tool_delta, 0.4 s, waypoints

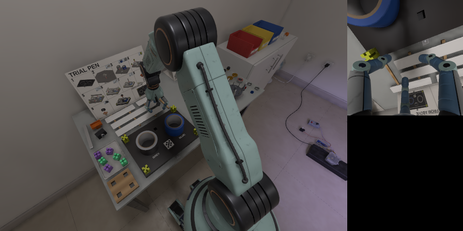R -97 624 533, 1 100 0, -98 1 22, 68, tips 0 -42 147, 36 21 146, -36 21 146. Base. Camera 710, 0 80 60, 100 0 0

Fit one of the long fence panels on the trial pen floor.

R521546504499501550501t500500500i500500500m500501500 B500500500
